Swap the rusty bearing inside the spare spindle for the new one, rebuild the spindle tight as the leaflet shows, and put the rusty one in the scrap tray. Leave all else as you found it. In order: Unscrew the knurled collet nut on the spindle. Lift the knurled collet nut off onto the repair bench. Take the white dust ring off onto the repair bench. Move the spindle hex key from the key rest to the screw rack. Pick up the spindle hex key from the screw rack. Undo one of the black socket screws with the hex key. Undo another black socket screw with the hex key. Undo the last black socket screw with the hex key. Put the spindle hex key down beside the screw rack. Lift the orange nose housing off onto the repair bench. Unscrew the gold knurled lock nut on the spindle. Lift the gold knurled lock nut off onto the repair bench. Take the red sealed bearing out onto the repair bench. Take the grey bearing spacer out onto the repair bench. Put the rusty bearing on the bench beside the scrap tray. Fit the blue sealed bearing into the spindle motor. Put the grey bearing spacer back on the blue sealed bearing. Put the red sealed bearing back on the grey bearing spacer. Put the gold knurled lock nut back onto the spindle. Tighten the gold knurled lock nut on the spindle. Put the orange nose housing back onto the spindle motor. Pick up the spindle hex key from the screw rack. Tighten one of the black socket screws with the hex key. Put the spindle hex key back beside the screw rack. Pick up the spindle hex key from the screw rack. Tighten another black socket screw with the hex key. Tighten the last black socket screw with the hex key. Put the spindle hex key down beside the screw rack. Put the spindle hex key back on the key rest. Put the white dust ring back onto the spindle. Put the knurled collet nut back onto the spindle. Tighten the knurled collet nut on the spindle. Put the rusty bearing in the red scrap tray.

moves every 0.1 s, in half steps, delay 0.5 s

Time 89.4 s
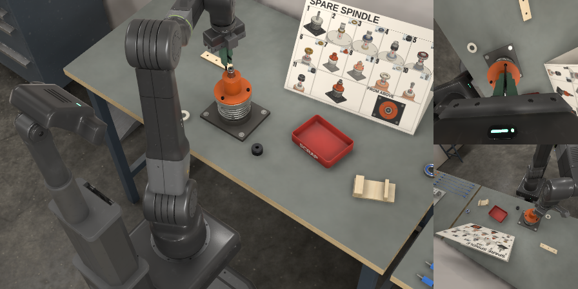C551 R483790554499600501585500553004e451697474

R502510499500452500500
R504504502500408500500
R503500503500386500500
R503500503500382500500
R501500504500382500500
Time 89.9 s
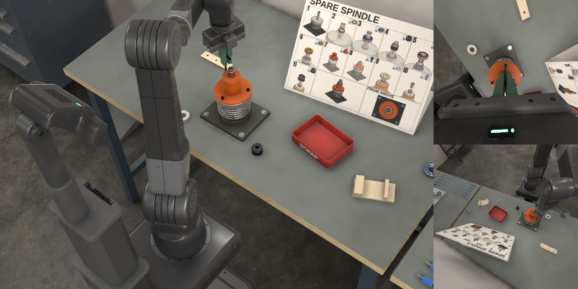C551 R483790554499600501586500551004e451697474

R500500503500382500500
R498500504500380500500
R497500503500380500500
R497500503500382500500
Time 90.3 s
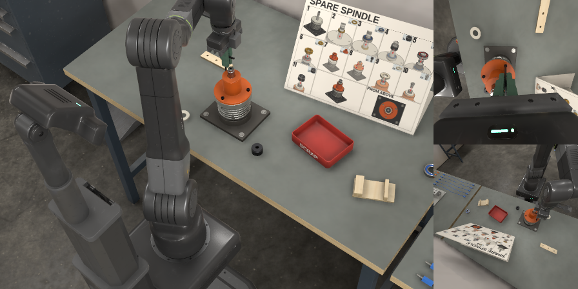C551 R484791555499600500545500589004e452697475

R496500501501382502500
R494500500501382502500
R494500500500382500500
R495500497500382500500
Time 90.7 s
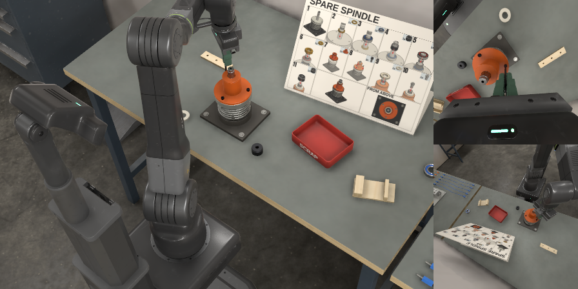C551 R484791556499600500460500591004e452698477

R495500497500382500500
R496500495500382500500
R496500495500380500500
R498500494500380500500
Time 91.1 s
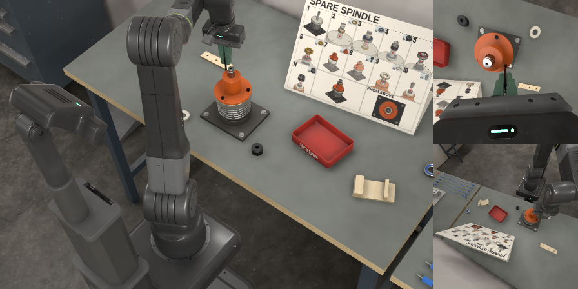C551 R483791557499600499404500527004e452698477

R499500493500382500500
R499500493500382500500
R501500492499382498500
R502500493499382498500
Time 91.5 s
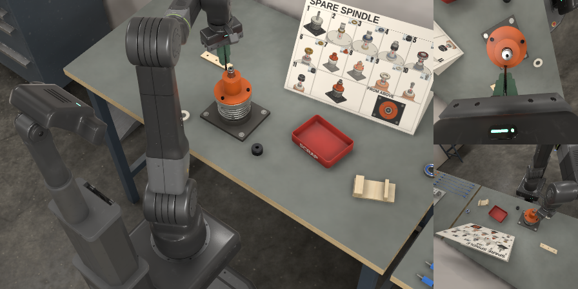C551 R482791557500600500412500452004e451698477

R502500493500382500500
R505500493500382500500
R503500495500388500500
R503500497500430500500
